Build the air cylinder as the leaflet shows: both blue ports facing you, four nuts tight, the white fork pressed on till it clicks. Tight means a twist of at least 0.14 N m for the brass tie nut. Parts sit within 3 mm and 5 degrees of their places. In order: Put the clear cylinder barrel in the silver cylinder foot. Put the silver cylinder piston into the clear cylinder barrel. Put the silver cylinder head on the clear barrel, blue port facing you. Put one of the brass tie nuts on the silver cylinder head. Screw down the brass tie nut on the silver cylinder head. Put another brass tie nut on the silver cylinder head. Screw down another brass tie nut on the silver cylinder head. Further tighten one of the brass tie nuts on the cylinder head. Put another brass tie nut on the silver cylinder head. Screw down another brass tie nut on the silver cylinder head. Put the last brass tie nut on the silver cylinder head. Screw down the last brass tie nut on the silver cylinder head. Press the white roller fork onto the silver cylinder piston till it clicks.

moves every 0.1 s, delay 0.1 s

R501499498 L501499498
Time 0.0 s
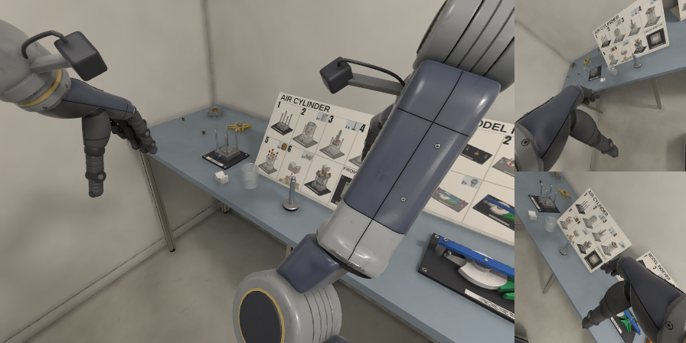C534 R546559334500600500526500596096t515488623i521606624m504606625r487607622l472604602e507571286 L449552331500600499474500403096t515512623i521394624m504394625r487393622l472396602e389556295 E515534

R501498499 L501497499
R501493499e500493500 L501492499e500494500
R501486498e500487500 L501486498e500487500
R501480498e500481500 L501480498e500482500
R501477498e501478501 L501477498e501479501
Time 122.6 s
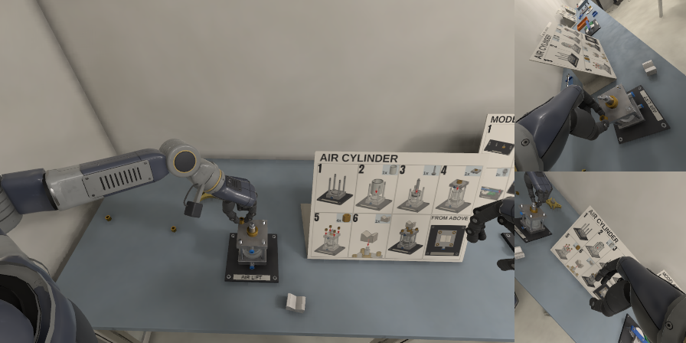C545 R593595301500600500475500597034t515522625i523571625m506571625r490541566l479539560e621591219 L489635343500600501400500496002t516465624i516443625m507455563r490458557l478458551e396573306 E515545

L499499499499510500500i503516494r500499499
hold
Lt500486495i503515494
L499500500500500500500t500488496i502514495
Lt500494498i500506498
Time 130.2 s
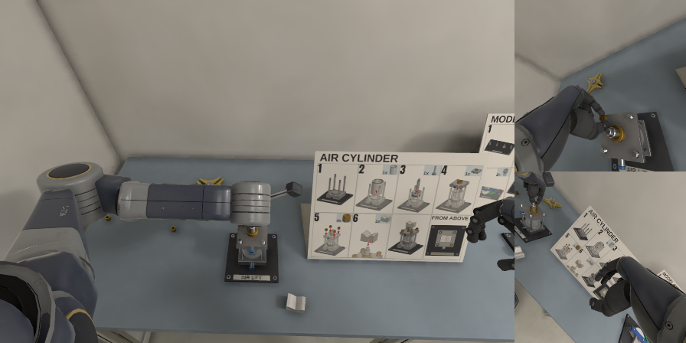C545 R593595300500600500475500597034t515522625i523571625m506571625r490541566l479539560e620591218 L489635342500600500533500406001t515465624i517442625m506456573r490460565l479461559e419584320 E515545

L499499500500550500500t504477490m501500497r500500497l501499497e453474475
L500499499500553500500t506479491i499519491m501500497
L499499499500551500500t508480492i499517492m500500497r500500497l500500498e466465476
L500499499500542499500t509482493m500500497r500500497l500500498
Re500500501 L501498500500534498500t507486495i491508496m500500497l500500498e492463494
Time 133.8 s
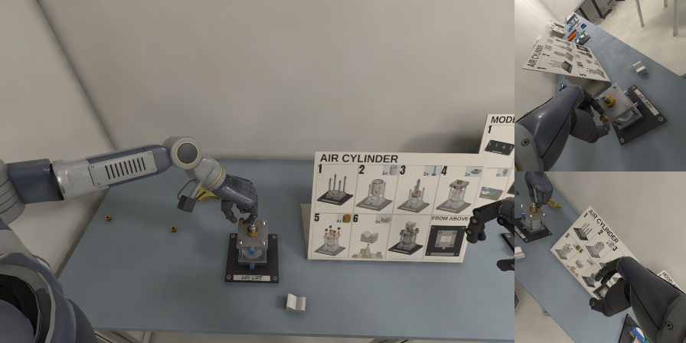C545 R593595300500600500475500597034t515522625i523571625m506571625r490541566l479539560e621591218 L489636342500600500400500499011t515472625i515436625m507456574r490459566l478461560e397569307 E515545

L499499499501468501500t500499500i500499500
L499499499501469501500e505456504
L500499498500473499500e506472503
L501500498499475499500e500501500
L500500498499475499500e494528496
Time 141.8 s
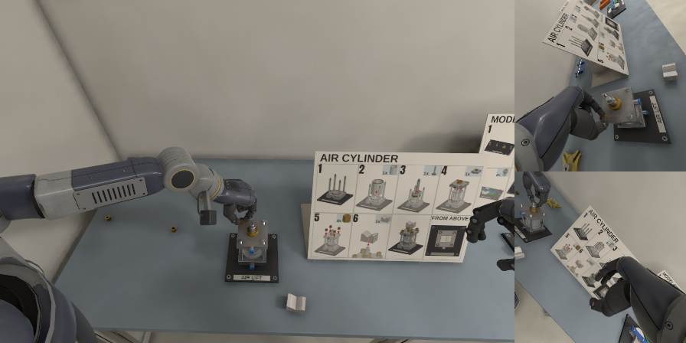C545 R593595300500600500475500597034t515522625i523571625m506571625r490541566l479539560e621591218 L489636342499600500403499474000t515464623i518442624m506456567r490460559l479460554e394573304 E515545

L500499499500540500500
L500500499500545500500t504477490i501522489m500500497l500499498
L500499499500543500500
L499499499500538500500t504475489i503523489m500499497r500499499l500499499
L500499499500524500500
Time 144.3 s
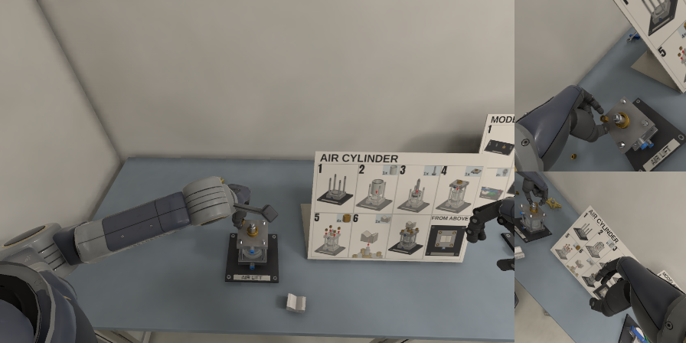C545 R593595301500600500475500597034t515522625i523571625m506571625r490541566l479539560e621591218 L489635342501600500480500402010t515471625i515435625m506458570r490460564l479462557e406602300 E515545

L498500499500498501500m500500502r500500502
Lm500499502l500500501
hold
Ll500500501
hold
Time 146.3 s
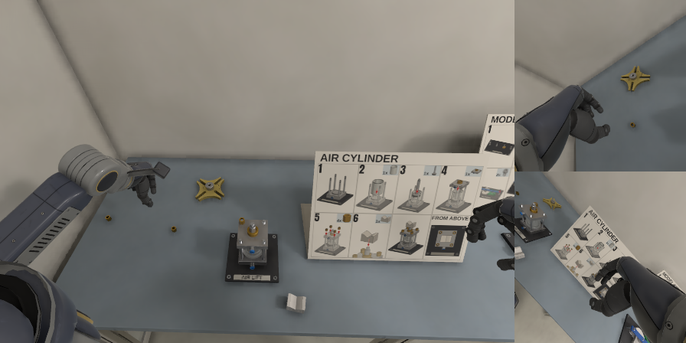C545 R594595301500600500475500597034t515522625i523571625m506571625r490541566l479539560e621591218 L428627355500600500510500401015t514474625i515433626m506457574r490460566l478461559e386597268 E515545

L448499510500493500500e495495487
L449503509501494500500e497496489
L450509509501493500500
L455520508500493500500
L462532507500493500500
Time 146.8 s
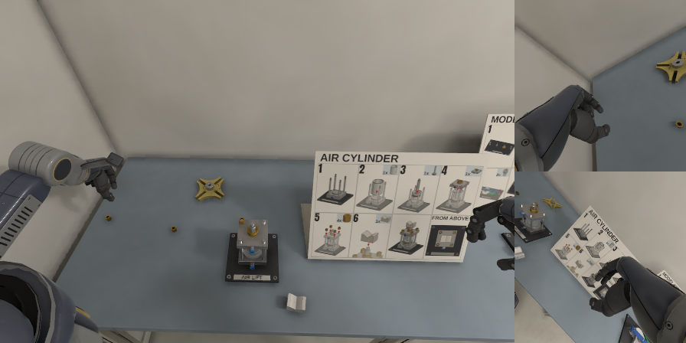C545 R594595301500600500475500597034t515522625i523571625m506571625r490541566l479539560e621591218 L400630361501600500523500403015t514474625i515433626m506457574r490460566l478461559e384595261 E515545

L469539505500493501500e507513497
L474541504501494501500e507513498
L479536503501495501500
L483528502500496500500
L490517501500497500500
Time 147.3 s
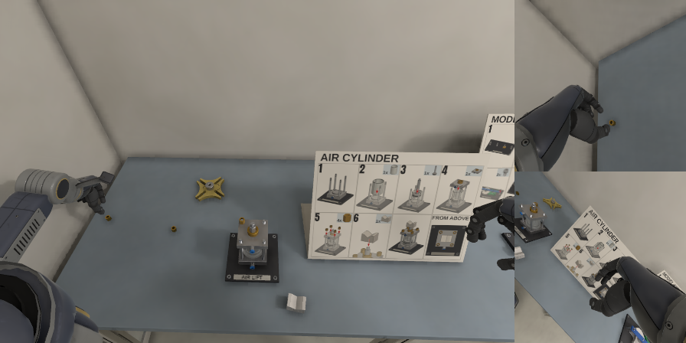C545 R594595301500600500475500597034t515522625i523571625m506571625r490541566l479539560e621590218 L385650364500600500534500406015t514474625i515433626m506457574r490460566l478461559e388601260 E515545

L496507500
hold
hold
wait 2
L501498499
hold
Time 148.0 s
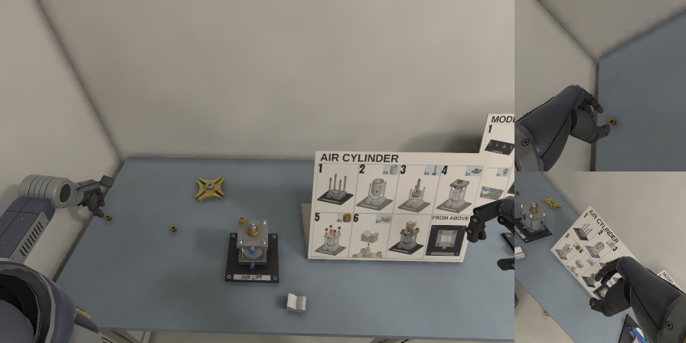C545 R594595301500600500475500597034t515522625i523571625m506571625r490541566l479539560e621590218 L383653364500600500535500406015t514474625i515433626m506457574r490460566l478461559e389603261 E515545

hold
hold
L500512499
L500524499
L501525499
L501518499
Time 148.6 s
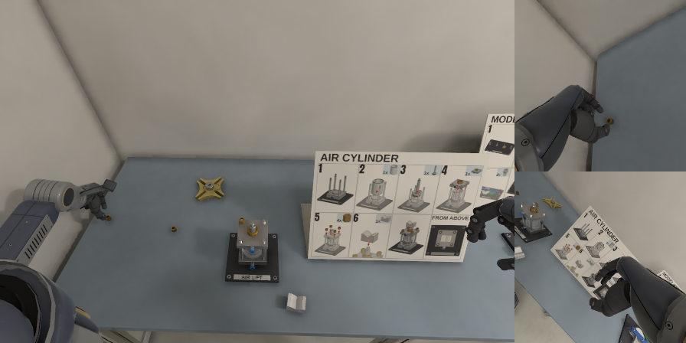C545 R594595301500600500475500597034t515522625i523571625m506571625r490541566l479539560e621590218 L383658364500600500536499407015t514474625i515433626m506457574r490460566l478461559e390605261 E515545

L500510499e502501500
Le499498500
hold
hold
L500499499t500494500i500506500
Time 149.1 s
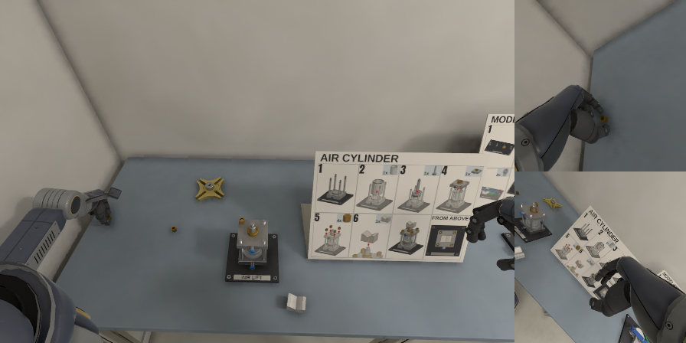C545 R593595301500600500475500597034t515522625i523571625m506571625r490541566l479539560e621591218 L383663364500600500535500406015t514474625i515433626m506457574r490460566l478461559e391606261 E515545

Lt500493500i500507500
Li501507500
Lt500494500i501508500
Lt500495500i501507500
Lt501495500i501507500
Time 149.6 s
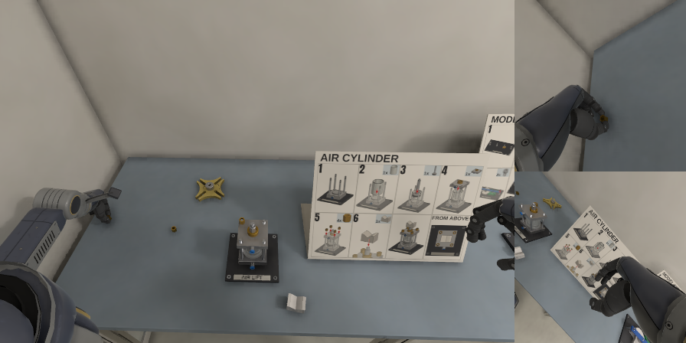C545 R594595301500600500475500597034t515522625i523571625m506571625r490541566l479539560e621591218 L383663364500600500535500406004t515467625i516441626m506457574r490460566l478461559e391606261 E515545

Lt501495498i501506497
Lt502490496i502511495m500500498r500499498l500499498
Lt502484494i503516493m500500497r500500497l501500497
Li502515494m500500497l501499497
Lm500500497r500500497l501499497
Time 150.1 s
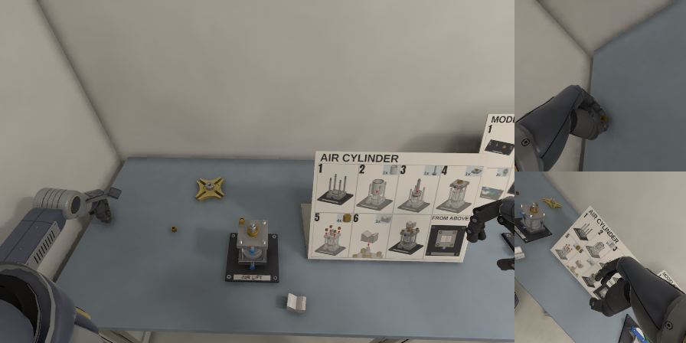C545 R594595301500600500475500597034t515522625i523571625m506571625r490541566l479539560e621591218 L383663364500600500535500406001t515466624i517443626m506456572r490460564l479461557e391606261 E515545

Lm500500497r500500497
Lm500500497l500500498
Lm500500497r500500497l500500498
hold
L500499499m500500497r500499497l500499498
L500497499
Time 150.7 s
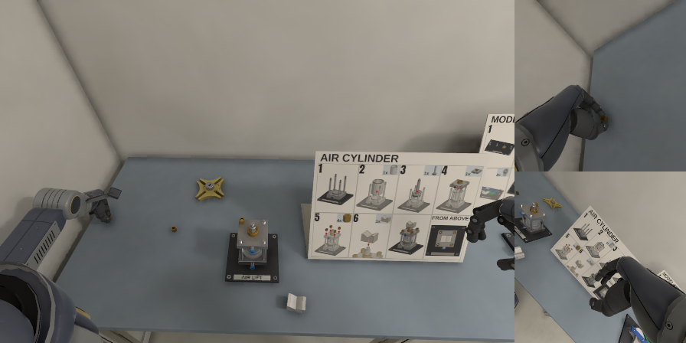C545 R594595301500600500475500597034t515522625i523571625m506571625r490541566l479539560e621591218 L383663364500600500535500406001t515466624i516443626m506456567r490460559l479460553e391606261 E515545

L500494499
L500490499m500500497r500499498l500499498
L500486499
L500483499
L500484499m500499499r499499499
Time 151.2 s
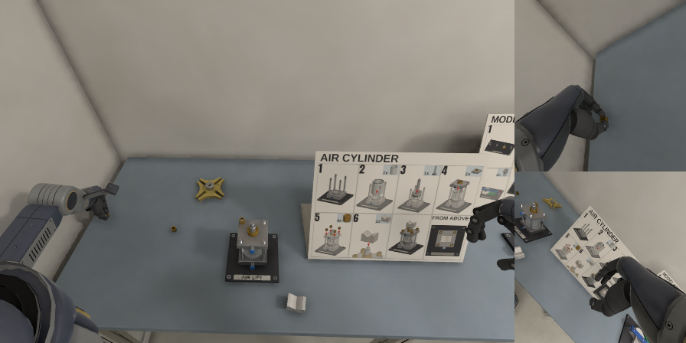C545 R594595301500600500475500597034t515522625i523571625m506571625r490541566l479539560e621591218 L383659364500600500535500406002t515466624i516443626m507456563r490459556l478458551e390605261 E515545

L501490499
hold
hold
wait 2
L505486498
L511472496500501500500e493490498
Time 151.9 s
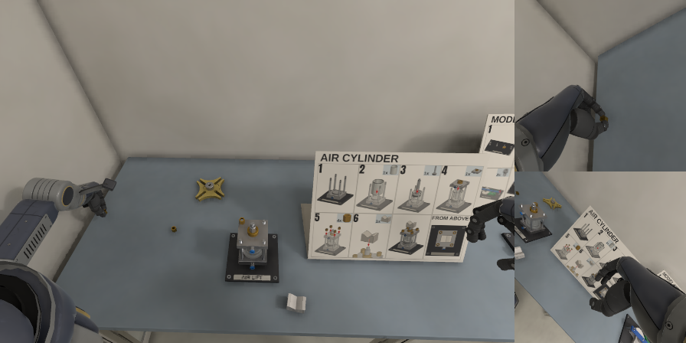C545 R594595301500600500475500597034t515522625i523571625m506571625r490541566l479539560e621591218 L383655364500600500535500406002t515466624i516443626m507455563r490458556l478458551e390604261 E515545

L520463493501502500500e492488497
L529460490500503500500e493489498
L535460488500503500500e494489501
L539463488500503500500e495490504
L544474487500503500500e498495506
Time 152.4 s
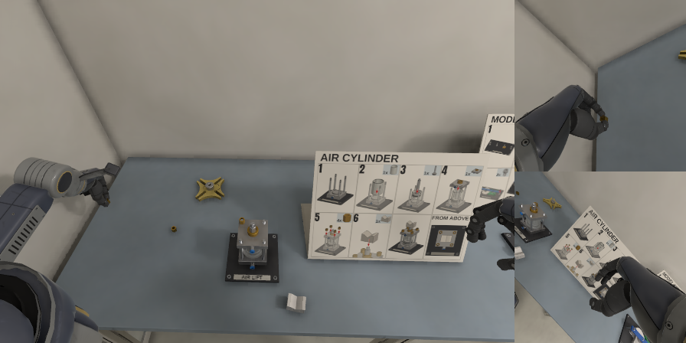C545 R594595301500600500475500597034t515522625i523571625m506571625r490541566l479539560e621590218 L396637360500600500532501405002t515466624i516443626m507455563r490458556l478458551e386599259 E515545

L549485485499503499500e501500508
L551493484499503499500e503504510
L552498484500503500500e505507513
L553500484500503500500e507508517
L553500484499503500500e507507522
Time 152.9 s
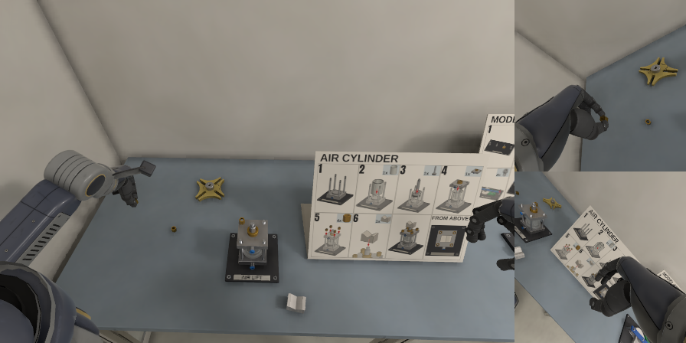C545 R594595301500600500475500597034t515522625i523571625m506571625r490541566l479539560e621591218 L422629353500600501527501404002t515466624i516443626m507455563r490458556l478458551e387599263 E515545

L552499484499503500500e510506528
L552498484500503500500e512506531
L552496484500503499500e516506536
L552495484500503499500e520505541
L552494484500503500500e526504545
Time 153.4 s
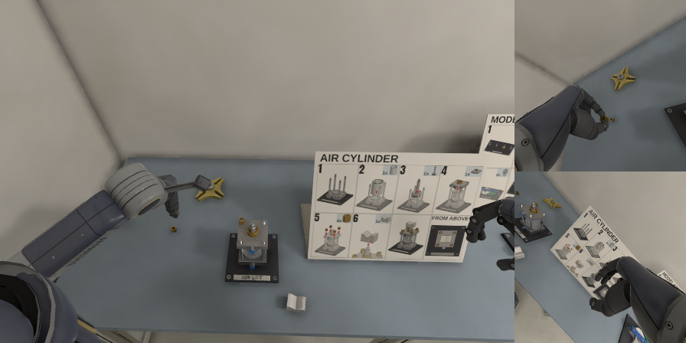C545 R593595301500600500475500597034t515522625i523571625m506571625r490541566l479539560e621591218 L451628344500600500521500402002t515466624i516443626m507455563r490458556l478458551e393603279 E515545

L552494484500503500500e532503546
L552495484499503500500e538502546
L552495484499503500500e544501544
L552494484500503500500e549500540
L551494484500503500500e550494537
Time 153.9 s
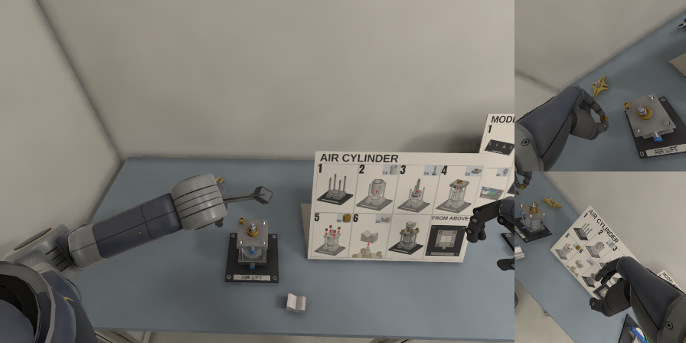C545 R593595301500600500475500597034t515522625i523571625m506571625r490541566l479539560e621591218 L479625336500600500516500401002t515466624i516443626m507455563r490458556l478458551e412604303 E515545

L548498484500503499500e545483534
L542503486500503499500e537478529
L526512491e519483517
L509519497e502490506
L499514499e495495501
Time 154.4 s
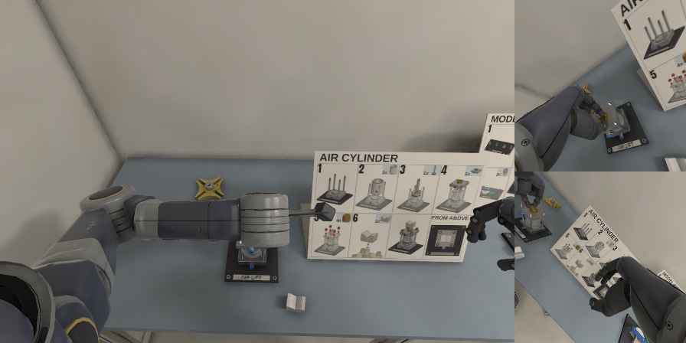C545 R593595300500600500475500597034t515522625i523571625m506571625r490541566l479539560e620590218 L502626329500600500512500401002t515466624i516443626m507455563r490458556l478458551e432597319 E515545

L497505499
hold
hold
hold
hold
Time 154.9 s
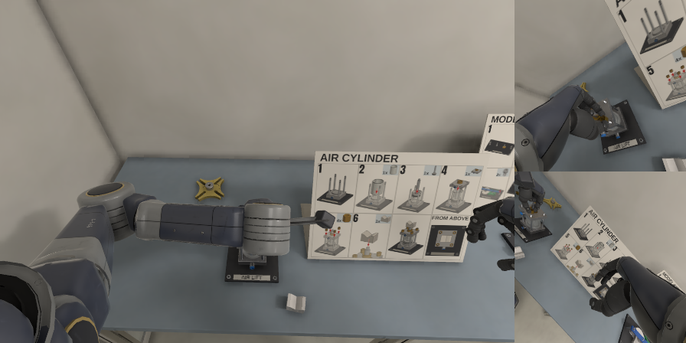C545 R593595300500600500475500597034t515522625i523571625m506571625r490541566l479539560e621591218 L503630329500600500512500401002t515466624i516443626m507455563r490458556l478458551e432596320 E515545

hold
L497500500
hold
hold
hold
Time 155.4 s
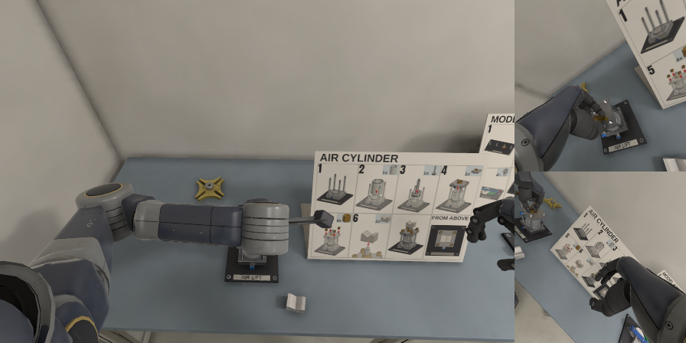C545 R593595300500600500475500597034t515522625i523571625m506571625r490541566l479539560e621591218 L502630329500600500511500401002t515466624i516443626m507455563r490458556l478458551e431596319 E515545

L499503497
L499506496
L499506497
L499505499
L499505500
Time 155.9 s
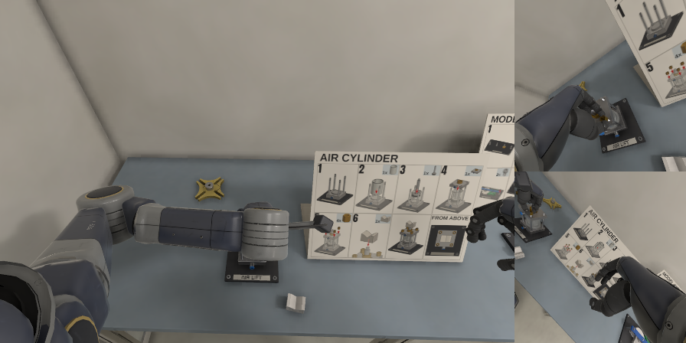C545 R593595300500600500475500597034t515522625i523571625m506571625r490541566l479539560e621591218 L502633328500600500511500401002t515466624i516443626m507455563r490458556l478458551e431597319 E515545

L499504499
L499502499
hold
hold
L500500499500515500500t502481493i503518493r500499500
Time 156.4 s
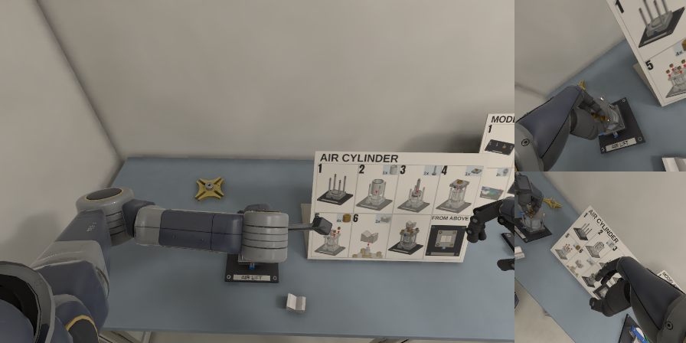C545 R593595300500600500475500597034t515522625i523571625m506571625r490541566l479539560e621591218 L502634328500600500512500401002t515466624i516443626m507455563r490458556l478458551e430598318 E515545

L500500499500531500500t504471487i506528486m500500501r500499501l500500501e465482495
L499499499500543500500t506465482i507533481
L499500499500551500500i507534481e446469483
L498500498500552500500r500500499l501500500
L498500498500550500500m500500499
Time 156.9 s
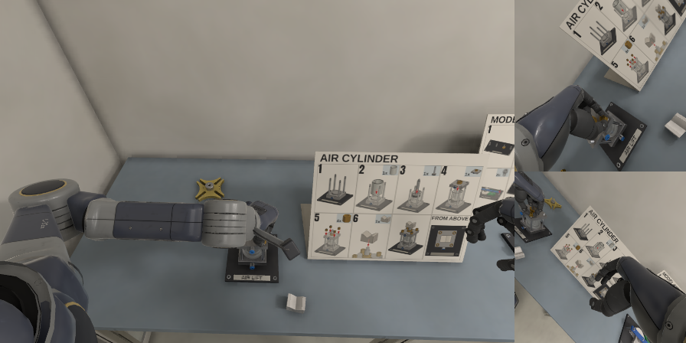C545 R593595300500600500475500597034t515522625i523571625m506571625r490541566l479539560e621591218 L503635328499600500444500417000t514464624i516443626m507455563r490457557l478458552e412588314 E515545

L499500498499544499500t506467483e478453496
L498500498499537499500
L498500499499532500500
L498500499500531500500
L498500499500532500500
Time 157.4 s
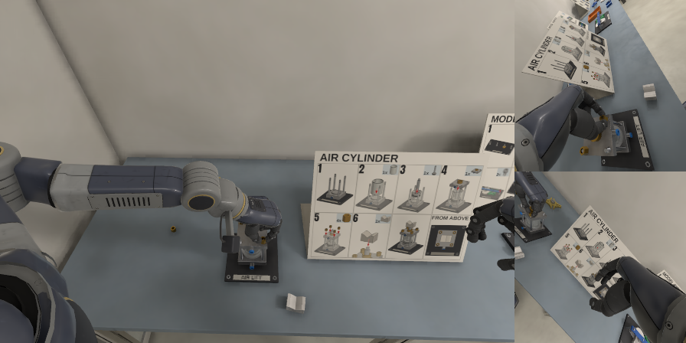C545 R593595300500600500475500597034t515522625i523571625m506571625r490541566l479539560e621590218 L502634328499600500403499476000t514464623i516443626m507455563r490457556l478458551e401566312 E515545

L499500500499533500500e508527503
L499500499499534500500e512539503
L498500499499535500500
L498500499500529500500
L499500499500516500500
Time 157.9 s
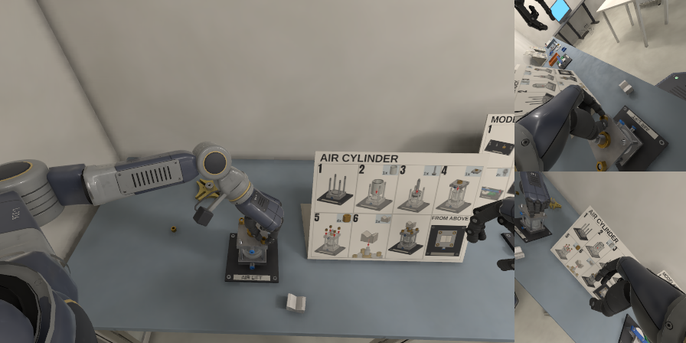C545 R593595300500600500475500597034t515522625i523571625m506571625r490541566l479539560e621591218 L502634328501600500407501537000t514464623i516443626m507455563r490457556l478458551e406577314 E515545

hold
hold
hold
L498500499500499501500t503481493i503521491
L498500499500496501500t500498500i500502500
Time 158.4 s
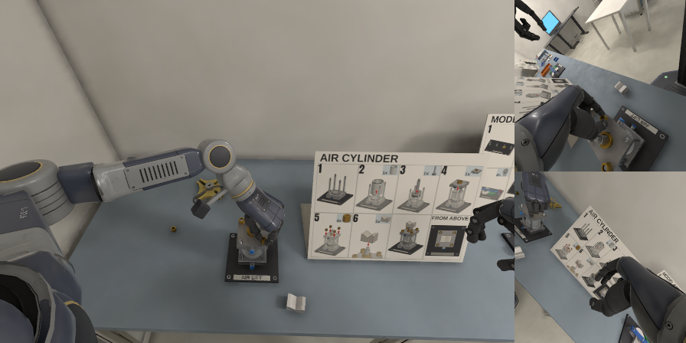C545 R593595300500600500475500597034t515522625i523571625m506571625r490541566l479539560e621591218 L502634328501600500411501545000t514464623i517443626m507455563r490457556l478458551e408579315 E515545

L498500499500480501500t501502500i498499500e488493493
L498500498500464500500t504504500i492495500
L498500499501460499500t503504500i497497499e483484489
L499499499501463499500t501507500i498494499m500501502r500501502l500501501e488488492
L500499500500464500500t500505501i498495499m500503504l500502503e494498495
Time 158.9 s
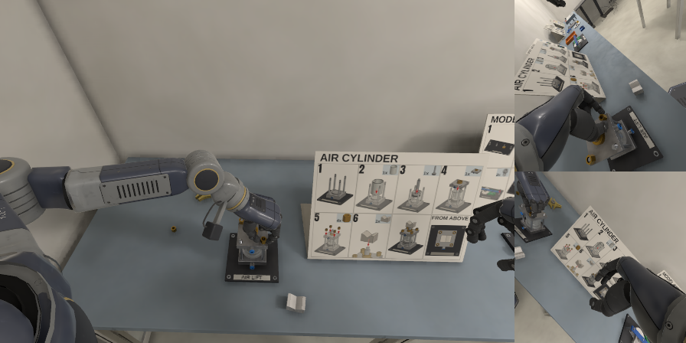C545 R593595300500600500475500597034t515522625i523571625m506571625r490541566l479539560e621591218 L502635328500600500400500496006t514467623i517438626m507455563r490457556l478458551e402574312 E515545

L500500499500465500500m500502506r500502506l501503504
L500500498500465500500i499499500m500500508r500501504l501501505
L500499499500462500500t501500500i500501500
L500499500501457499500r500500502l500500502
L500499500501454500500m499500502r500500502l500500502
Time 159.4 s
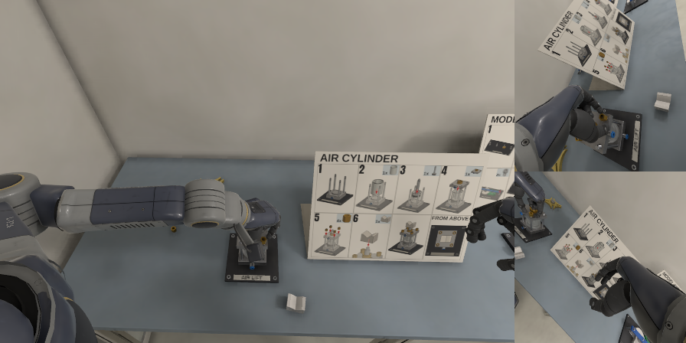C545 R593595300500600500475500597034t515522625i523571625m506571625r490541566l479539560e621591218 L502635328500600499425499433012t515472624i515434626m507457572r490459562l479460557e402580310 E515545

L500499500500453500500m499500502r500500502e544532516
L500500500500452500500r500500502l500500502
L499500500500453501500r500500502e555525515
L499500499500467501500
L499500498500486501500r500500501
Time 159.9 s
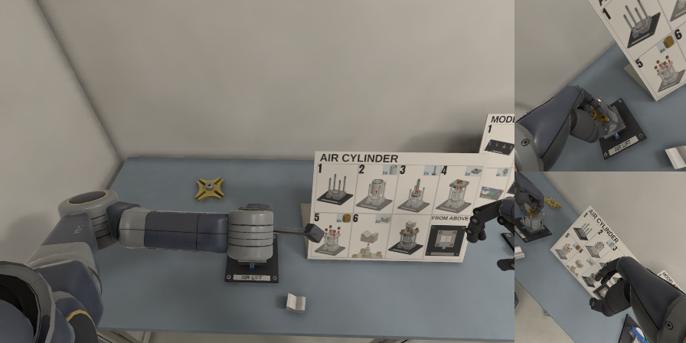C545 R593595300500600500475500597034t515522625i523571625m506571625r490541566l479539560e621590218 L502634328501600500501500400011t515471624i515435625m506457574r490459565l478461559e424597316 E515545

hold
L498501498500500501500
hold
Lt500499500i500502500
Lt500496500i500505500
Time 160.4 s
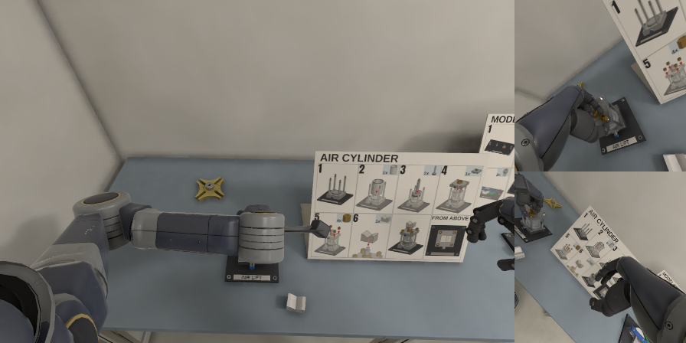C545 R593595300500600500475500597034t515522625i523571625m506571625r490541566l479539560e621591218 L502635328500600500507500400011t515471624i515435625m506457574r490459565l478461559e429599317 E515545

hold
L499499500500501500500t500496500i500505500
L499499500500503500500t500496500i501504500
L499500499500512500500
L499500499500523500500t500496499i501505498
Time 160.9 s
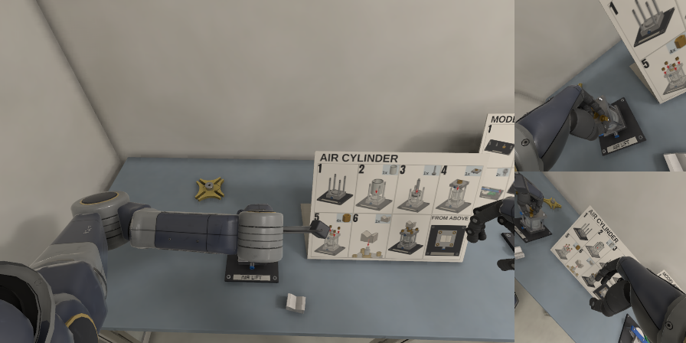C545 R593595300500600500475500597034t515522625i523571625m506571625r490541566l479539560e621591218 L502635328500600500499500400003t515467624i516441626m506457574r490459565l478461559e426598316 E515545

L499499500500536500500t501488495i502514494m500500498r500500498l501500498e458478492
L499500500500547500500t502481492i503520491m501500497r500500497
L499499499500551499500t502480492i503519492l501499497e451465483
L499499498500550499500t503475490i505524489m500500497r500500497
L499499498500546499500t503472487i506528486m500500497r500500497l501500498e475457494
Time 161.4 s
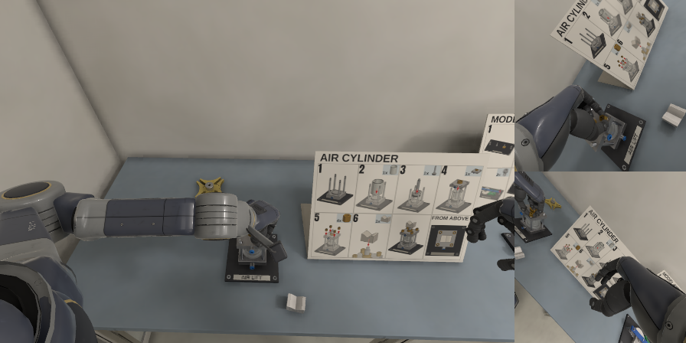C545 R593595300500600500475500597034t515522625i523571625m506571625r490541566l479539560e621591218 L502635328499600500432499427000t516465623i516443625m507456571r490459563l479460557e408587312 E515545

L499499498500539499500t503472488m500500497l500500498e488454502
L499499499499535499500t502475489i505527487m500500497r500500497l500500498
L499499500499534500500t503478491i505524489m500500497l500500498
L499499500500534500500t502480492i504522490m500500497r500499497l500499498
L499499499500534499500t502481493i504520491m500500497l500499498e506523502
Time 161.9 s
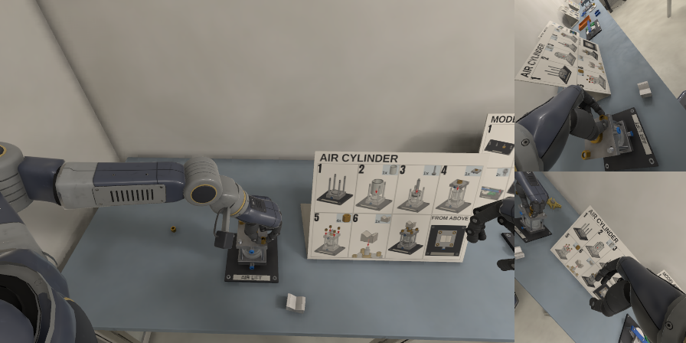C545 R593595300500600500475500597034t515522625i523571625m506571625r490541566l479539560e621591218 L502635328499600500401499489000t516464623i516442625m507456567r490459559l479460554e402567312 E515545

L499499499500535499500t501483493i503519492m500500497r500499498l500499498
L499499499499535500500t501484494i502518492m500499498r500499498
L499499499500527500500i503518493m500499498l500499499
L499499499500514500500r499499499
Lt502483494i503519492
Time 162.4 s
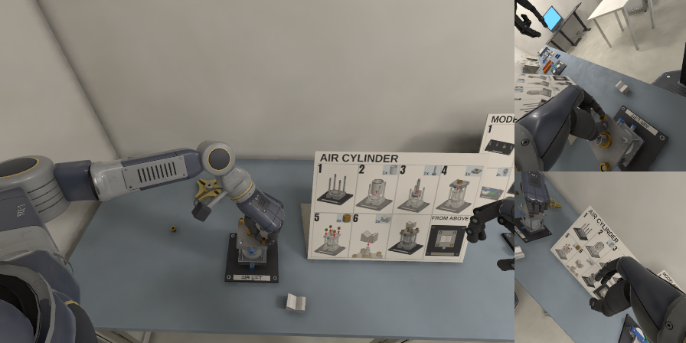C545 R593595300500600500475500597034t515522625i523571625m506571625r490541566l479539560e621591218 L502635328500600500410500544001t515465623i516442625m507455563r490458556l478458551e408576315 E515545

hold
hold
L499499500500499500500t502491498i502510497
L499499500500496500500t501500500i500500501
L499500500500481500500t500501500i500498500e490493494
L499500500501465500500t500503499i500497499e483479491
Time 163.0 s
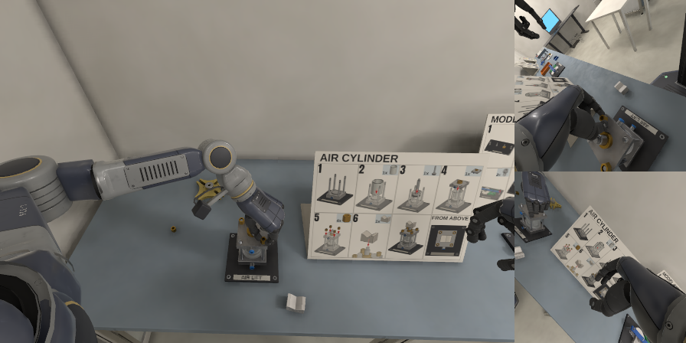C545 R593595300500600500475500597034t515522625i523571625m506571625r490541566l479539560e621591218 L502635328500600500410500543002t515466624i516442625m507455562r489458556l478458551e408577316 E515545

L498500499501461500500t500504500i500497499e483471492
L499499499500465500500t500503500
L500499499500469500500i499499500e499474501
Re500499502 L500500498500470499500e501481502
L500500497500469499500t500501500i499499500m500500502r501502503l500500502
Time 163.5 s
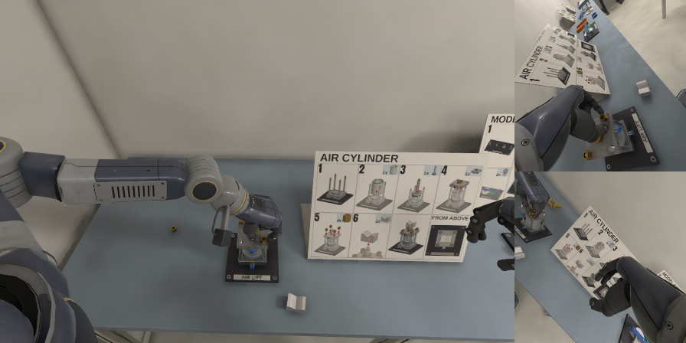C545 R593595300500600500475500597034t515522625i523571625m506571625r490541566l479539560e621591218 L502635328499600500402499481008t515469624i516437625m507455562r489458556l478458551e403564313 E515545

L500499498500467500500i500498500m500501507r501502506l501502505
L499499500500466500500m500501505r500501505l501503505
L499499501500460499500m500501508r500500503l501502505
L500499501501451500500t501501501r500500502l500500503e534541515
L500499500501446500500m499500505r500500502l500500502
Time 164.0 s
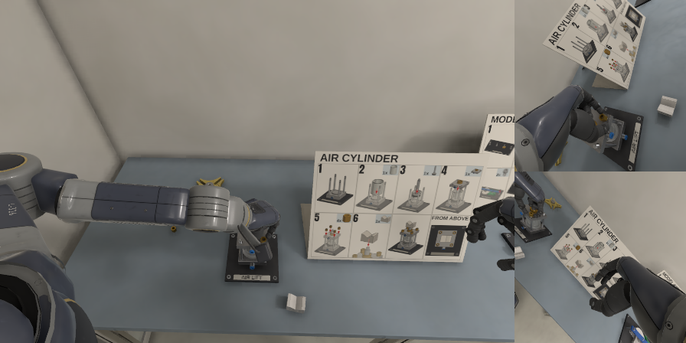C545 R593595300500600500475500597034t515522625i523571625m506571625r490541566l479539560e621591218 L502635328500600499433500426010t515470624i515435625m507457568r490459561l479461556e406575314 E515545

L500500500500445500500r500500502l500500502e559533520
L499500499500458501500m500500502r500500502
L499500498500481502500r500500502
L498500498500495501500r500500502
hold
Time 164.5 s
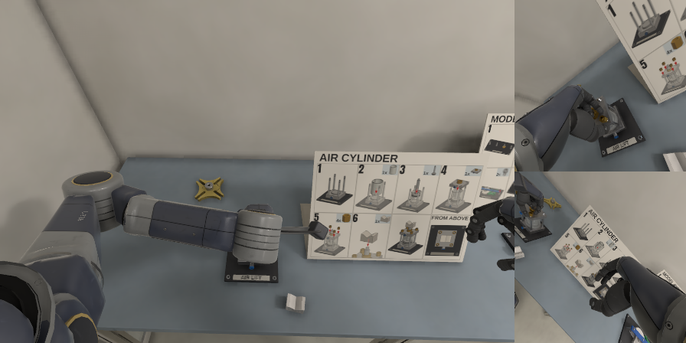C545 R593595300500600500475500597034t515522625i523571625m506571625r490541566l479539560e620591218 L502635328500600500504500400010t515471625i515435625m506457574r490460564l478461559e427590321 E515545

Lt500498500i500499500
Lt500494500i500504501
L500500500500501501500
L500500500500502500500t499495500i500505500
L499500499500502500500t499498499
